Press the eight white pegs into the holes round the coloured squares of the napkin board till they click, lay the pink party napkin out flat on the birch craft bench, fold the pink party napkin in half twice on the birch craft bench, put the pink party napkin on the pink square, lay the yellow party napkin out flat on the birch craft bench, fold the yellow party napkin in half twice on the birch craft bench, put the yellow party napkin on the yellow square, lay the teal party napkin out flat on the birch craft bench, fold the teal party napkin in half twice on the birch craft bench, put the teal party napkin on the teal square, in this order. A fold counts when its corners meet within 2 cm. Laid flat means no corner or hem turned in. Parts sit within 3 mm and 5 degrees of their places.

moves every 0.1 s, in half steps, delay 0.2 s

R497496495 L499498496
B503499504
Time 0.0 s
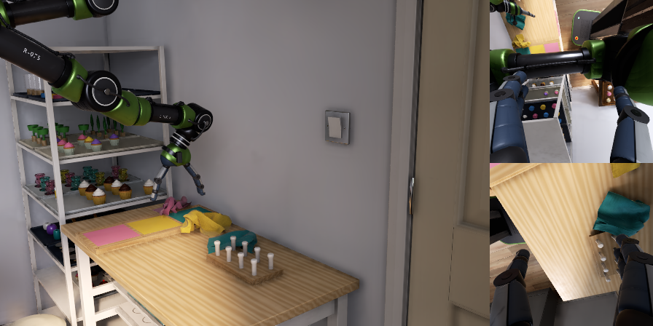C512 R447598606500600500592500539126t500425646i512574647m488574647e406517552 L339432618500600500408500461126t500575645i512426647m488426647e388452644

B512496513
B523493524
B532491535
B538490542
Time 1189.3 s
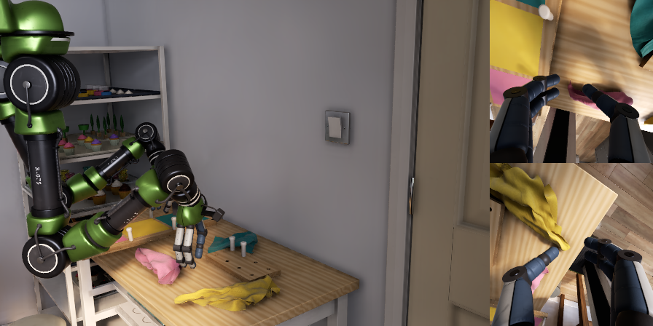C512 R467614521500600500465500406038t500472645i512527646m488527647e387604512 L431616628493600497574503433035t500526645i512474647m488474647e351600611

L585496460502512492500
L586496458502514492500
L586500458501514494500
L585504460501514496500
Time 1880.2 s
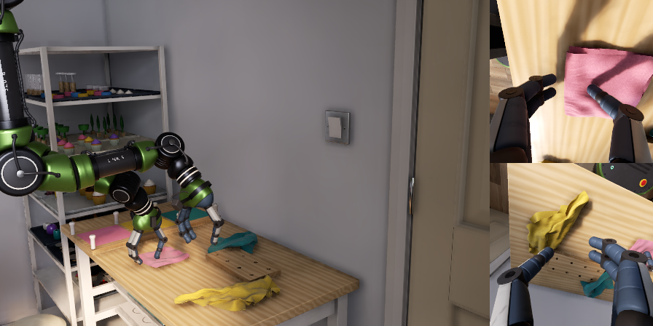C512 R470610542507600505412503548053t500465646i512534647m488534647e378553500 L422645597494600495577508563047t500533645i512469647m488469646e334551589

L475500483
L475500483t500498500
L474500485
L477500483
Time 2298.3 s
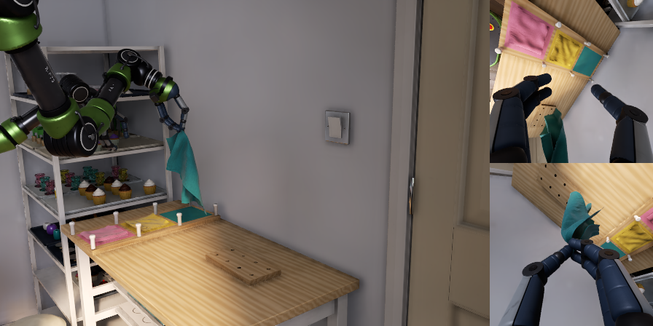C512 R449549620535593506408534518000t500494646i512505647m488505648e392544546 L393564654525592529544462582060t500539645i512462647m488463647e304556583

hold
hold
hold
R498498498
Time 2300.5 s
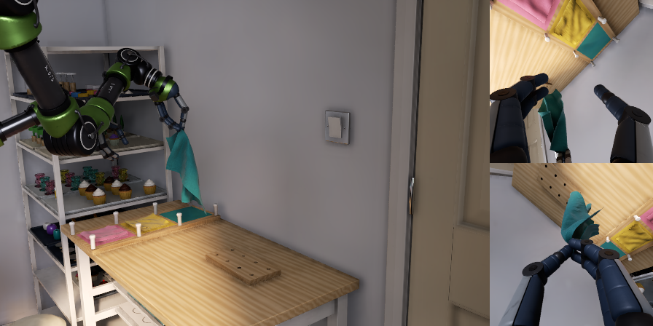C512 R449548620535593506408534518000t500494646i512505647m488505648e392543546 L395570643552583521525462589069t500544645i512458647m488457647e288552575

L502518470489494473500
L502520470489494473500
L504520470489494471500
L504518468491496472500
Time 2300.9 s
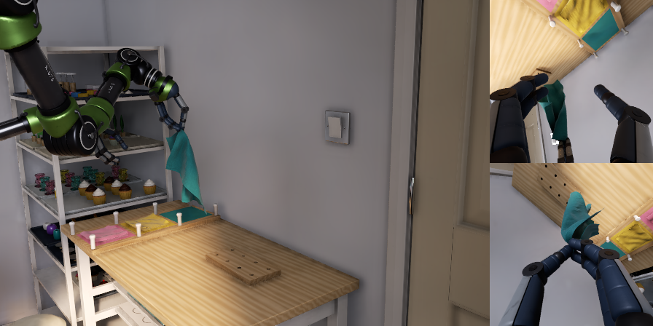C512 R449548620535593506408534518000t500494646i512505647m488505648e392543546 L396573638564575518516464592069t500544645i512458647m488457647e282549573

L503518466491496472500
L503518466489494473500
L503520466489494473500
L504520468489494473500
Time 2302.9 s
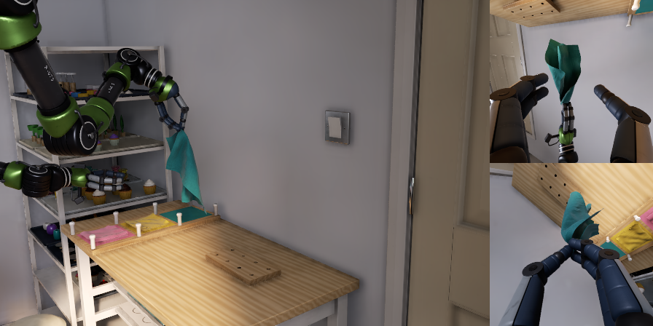C512 R449548620535593506408534518000t500494646i512505647m488505648e392543546 L401589614597513519481495598069t500544645i512458647m488457647e272547592

hold
hold
hold
hold
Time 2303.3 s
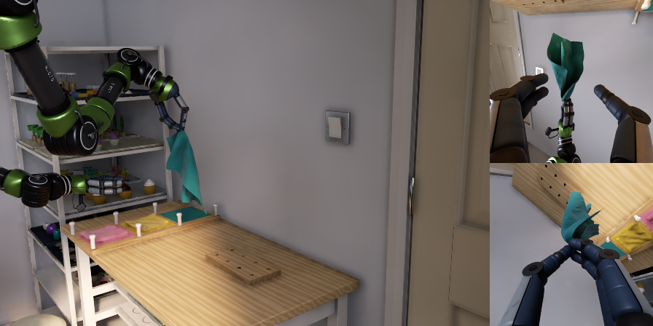C512 R449548620535593506408534518000t500494646i512505647m488505648e392543546 L402590611598505520480500598069t500544645i512458647m488457647e275548595

L500498498
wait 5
L499500496
hold
hold
L501498496
hold
hold
hold
L507496497t500492500i500508500m500508500
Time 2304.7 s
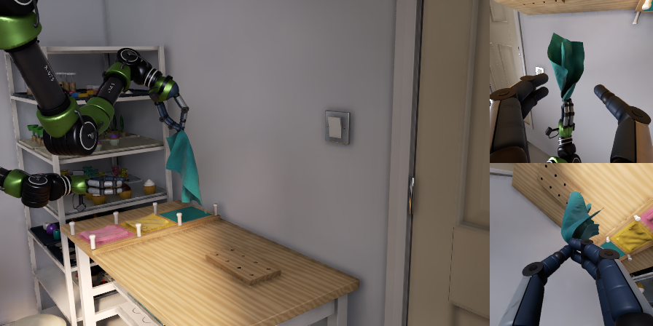C512 R449548620535593506408534518000t500494646i512505647m488505648e392543546 L402590611598505520480500598069t500544645i512458647m488457647e276548596

L513492496500498498500t500488500i500512500m500512500
L524486494t500488500i500512500m500512500
L530484494500496498500t500496500i500502500m500503500
L534482494500496498500t500496499i500503499m500503499
L536480495500496498500t500497500i500504500m500504500
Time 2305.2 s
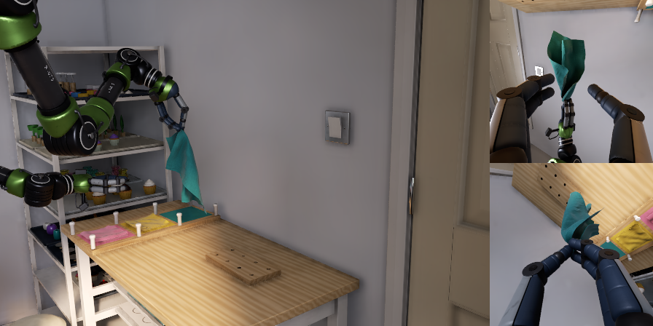C512 R449548620535593506408534518000t500494646i512505647m488505648e392543546 L405589611598505521479500598048t500533646i512468647m488468647e277549595

L533480496500496498500t500498500i500503500m500502500
L533478496t500495499i500504499m500504499
L534478494503496496500t500499500i500501500m500501500
L536480495t500497500i500503500m500503500
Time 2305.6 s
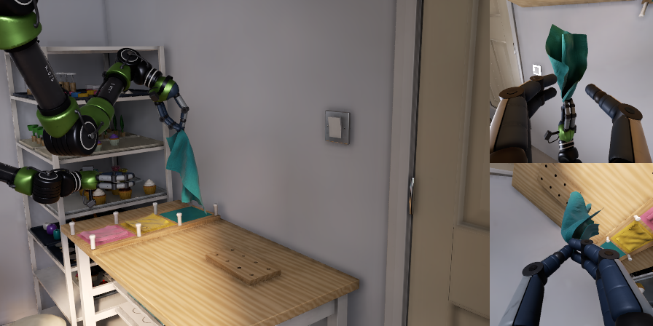C512 R449548620535593506408534518000t500494646i512505647m488505648e392543546 L411586610597503523476500597043t500530645i512471647m488470646e282551595

L538482493503496496500t500500501i500501501
L538482495500496498500t500498500i500501500m500501500
L538480495500496498500t500500501m500501500
L536478495500496498500
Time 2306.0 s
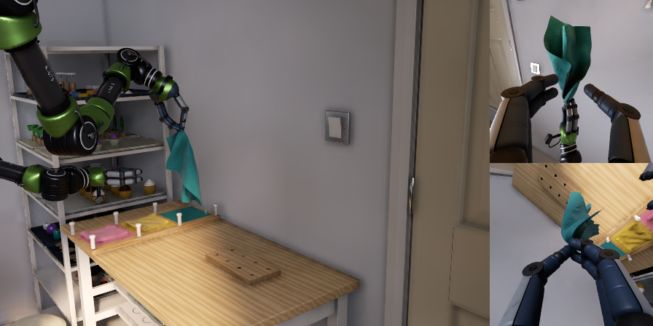C512 R449548620535593506408534518000t500494646i512505647m488505648e392543546 L417583610597501525475500597038t500528645i512473647m488473646e287552594

L536480495t500501500
L535482497500496498500
L535486501
L534488503500498498500
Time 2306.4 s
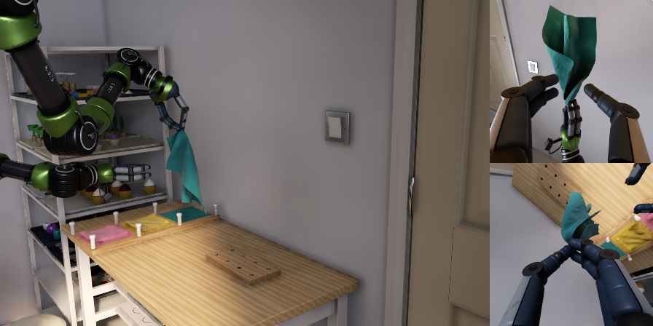C512 R449548620535593506408534518000t500494646i512505647m488505648e392543546 L423580610596500527473500596038t500528646i512473646m488473646e292554593

L536490505
L536492505
L532494504
L524498503
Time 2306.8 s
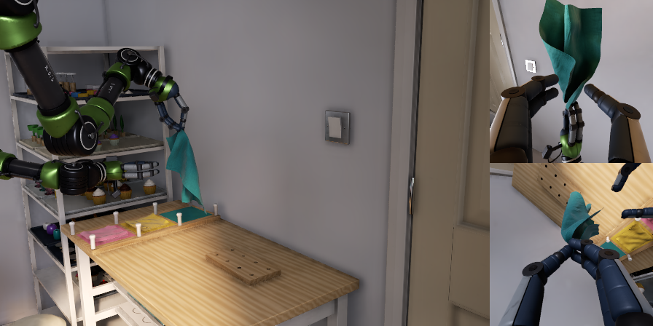C512 R449548620535593506408534518000t500494646i512505647m488505648e392543546 L429578611596499529471500596038t500528645i512473646m488473646e298555591

L514498501
hold
hold
hold
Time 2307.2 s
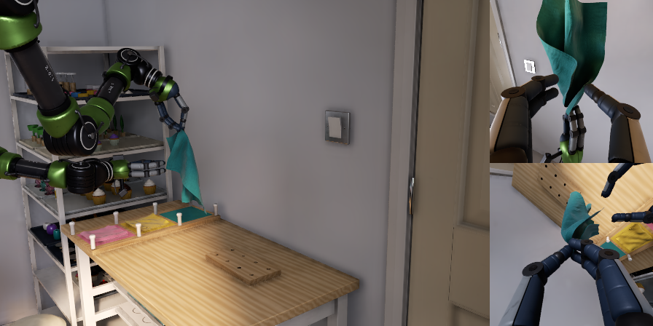C512 R449548620535593506408534518000t500494646i512505647m488505648e392543546 L433577612596499529471500596038t500528645i512473646m488473646e302555590

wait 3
L502500500
L506502501
L512502502
L516502501
L518502502
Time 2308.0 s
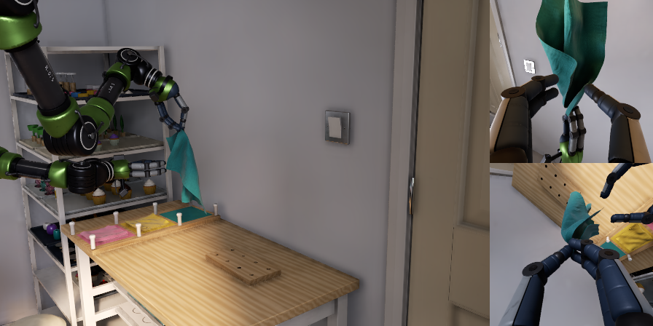C512 R449548620535593506408534518000t500494646i512505647m488505648e392543546 L434578612596499529471500596038t500528645i512473646m488473646e303555590

L518500502
L518502503
L516502503
L518502503
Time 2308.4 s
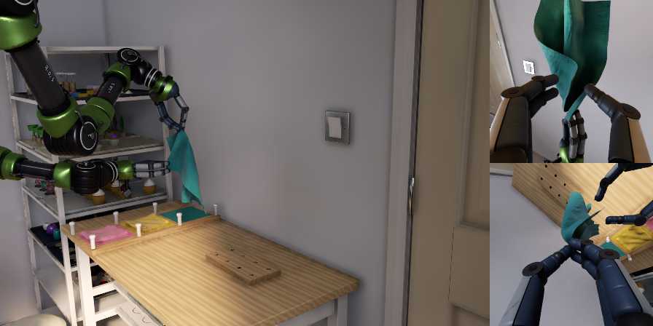C512 R449548620535593506408534518000t500494646i512505647m488505648e392543546 L437578613596499529471500596038t500528645i512473646m488473646e305556590

L518502503
L514502503
L510502500
hold
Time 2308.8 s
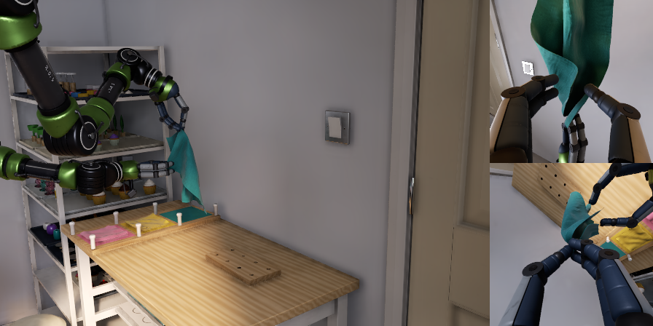C512 R449548620535593506408534518000t500494646i512505647m488505648e392543546 L440579614596499529471500596038t500528645i512473646m488473646e309556589

hold
L500500498
hold
hold
hold
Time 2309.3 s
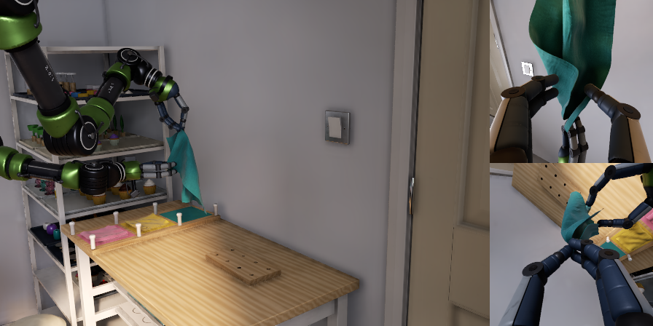C512 R449548620535593506408534518000t500494646i512505647m488505648e392543546 L441579614596499529471500596038t500528645i512473646m488473646e310556589

L500498498t500492500i500508500m500508500
L500496498t500498500i500501500m500501500
L500494498t500495499i500504500m500503500
L500492498t500495500i500504500m500504500
Lt500495500
L500494498i500504500
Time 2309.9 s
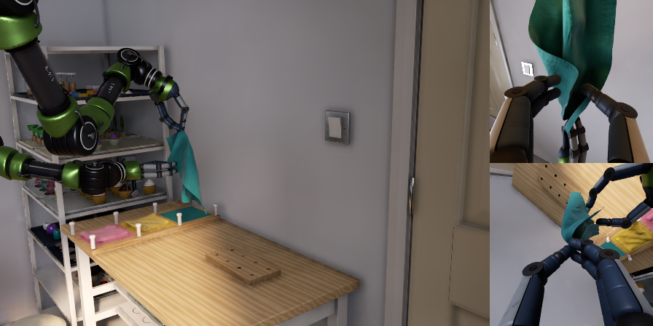C512 R449548620535593506408534518000t500494646i512505647m488505648e392543546 L442579614596499529471500596031t500524645i512476646m488476646e310556589

Lt500496500i500504500m500504500
L498496498502498500500i500502500m500501500
Lt500493498i500504499m500505499
L498498498t500499500i500501500m500501500
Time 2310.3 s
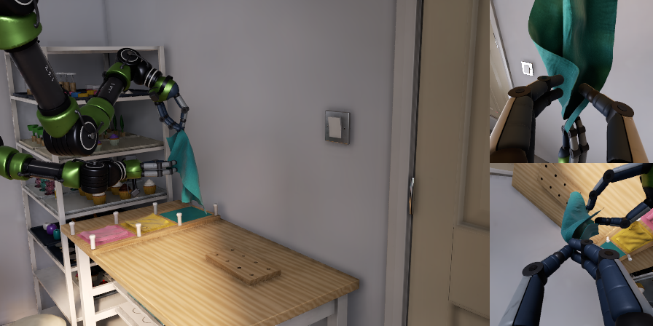C512 R449548620535593506408534518000t500494646i512505647m488505648e392543546 L442578614596500529471500596021t500519645i512481646m488481646e310556589

L498500498500500500500t500496499i500504499m500504499
Lt500501500i500500501m500500501
Lt500502501i500500501
hold
Lt500497501i500505500m500505500
hold
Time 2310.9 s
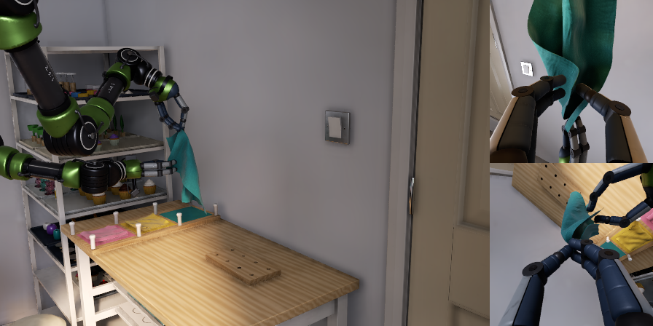C512 R449548620535593506408534518000t500494646i512505647m488505648e392543546 L442578614596500529471500596015t500516645i512484647m488484647e310556589

Lt500495500i500506500m500506500
Lt500495500i500505500m500505500
Lt500495500i500505500m500505500
Lt500495500i500506500m500506500
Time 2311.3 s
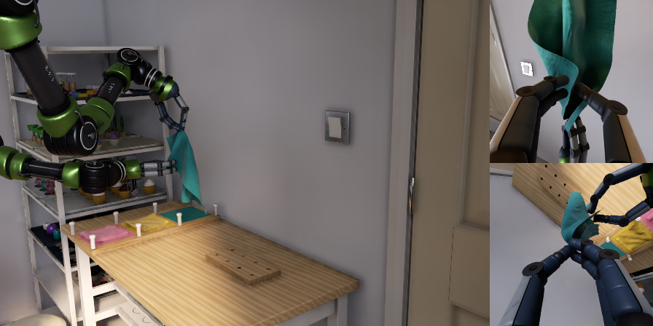C512 R449548620535593506408534518000t500494646i512505647m488505648e392543546 L442578614596500529471500596006t500512646i512489647m488489647e310556589

Lt500495500i500506500m500506500
Lt500495500i500506500m500506500
Lt500494499i500506499m500506499
Lt500496498i500504498m500504498
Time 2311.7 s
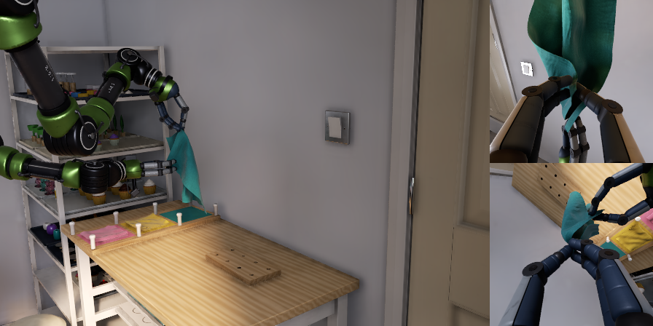C512 R449548620535593506408534518000t500494646i512505647m488505648e392543546 L442578614596500529471500596000t500508646i512494647m488494648e310556589

Lt500491496i500507497m500508496
Lt500487494i500510495m500512495
Lt500486494i500511495m500512495
hold
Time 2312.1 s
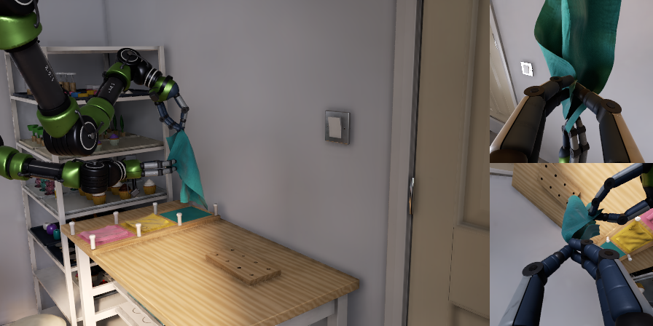C512 R449548620535593506408534518000t500494646i512505647m488505648e392543546 L442578614596500529471500596000t500507646i512495647m488494648e310556589

hold
hold
hold
hold
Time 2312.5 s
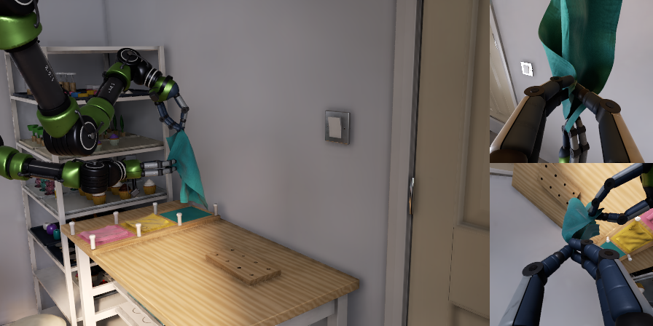C512 R449548620535593506408534518000t500494646i512505647m488505648e392543546 L442578614596500529471500596000t500506646i512496647m488495648e310556589

hold
hold
hold
hold
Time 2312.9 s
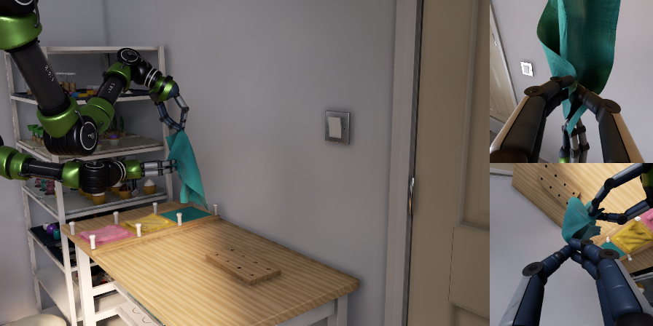C512 R449548620535593506408534518000t500494646i512505647m488505648e392543546 L442578614596500529471500596000t500506646i512496647m488495648e310556589

hold
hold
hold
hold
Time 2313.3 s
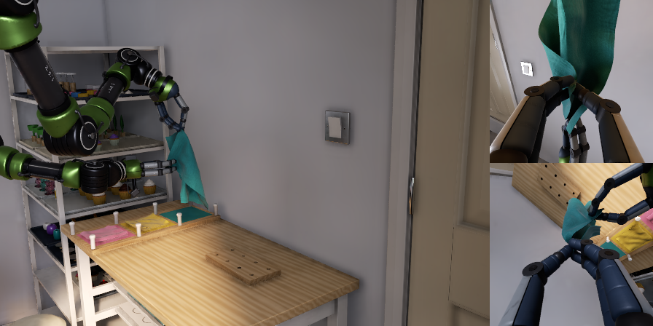C512 R449548620535593506408534518000t500494646i512505647m488505648e392543546 L442578614596500529471500596000t500506646i512496647m488495648e310556589

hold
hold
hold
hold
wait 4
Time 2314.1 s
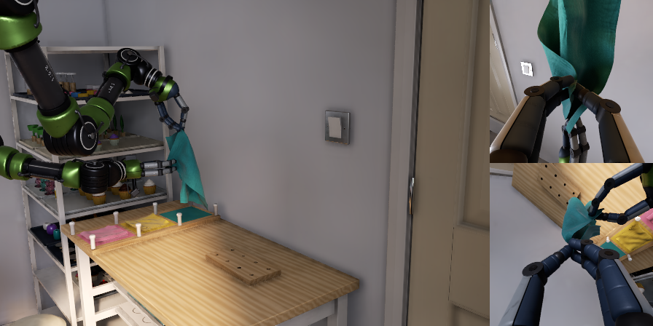C512 R449548620535593506408534518000t500494646i512505647m488505648e392543546 L442578614596500529471500596000t500506646i512496647m488495648e310556589

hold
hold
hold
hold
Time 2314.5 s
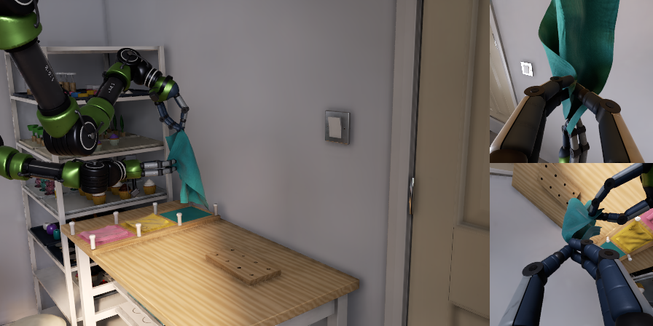C512 R449548620535593506408534518000t500494646i512505647m488505648e392543546 L442578614596500529471500596000t500506646i512496647m488495648e310556589

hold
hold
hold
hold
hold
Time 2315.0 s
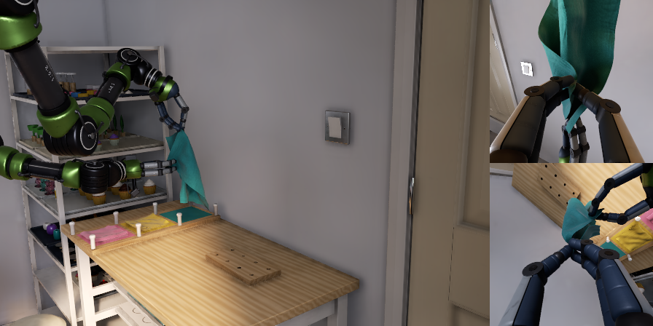C512 R449548620535593506408534518000t500494646i512505647m488505648e392543546 L442578614596500529471500596000t500506646i512496647m488495648e310556589

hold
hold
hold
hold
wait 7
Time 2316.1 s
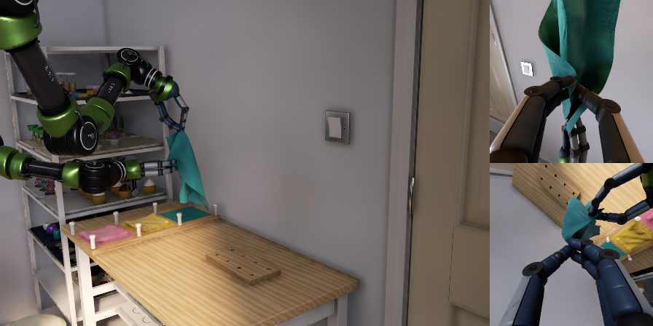C512 R449548620535593506408534518000t500494646i512505647m488505648e392543546 L442578614596500529471500596000t500506646i512496647m488495648e310556589

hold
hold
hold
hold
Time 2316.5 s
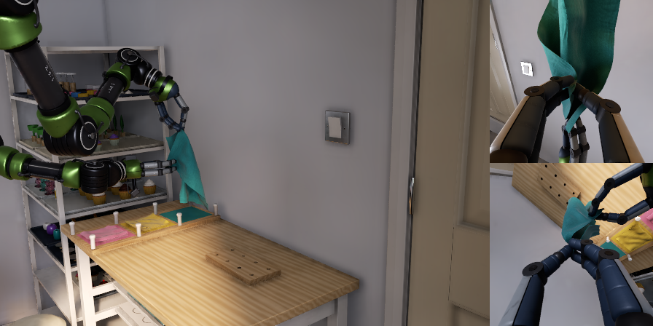C512 R449548620535593506408534518000t500494646i512505647m488505648e392543546 L442578614596500529471500596000t500506646i512496647m488495648e310556589

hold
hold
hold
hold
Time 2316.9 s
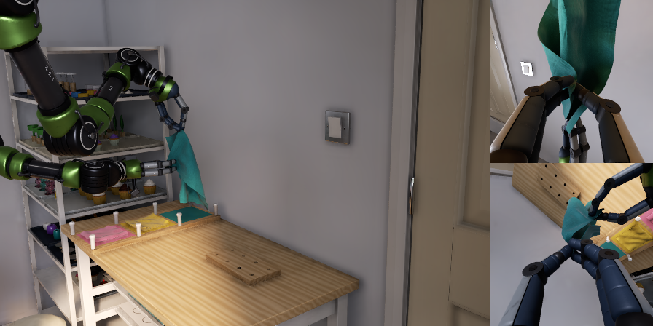C512 R449548620535593506408534518000t500494646i512505647m488505648e392543546 L442578614596500529471500596000t500506646i512496647m488495648e310556589

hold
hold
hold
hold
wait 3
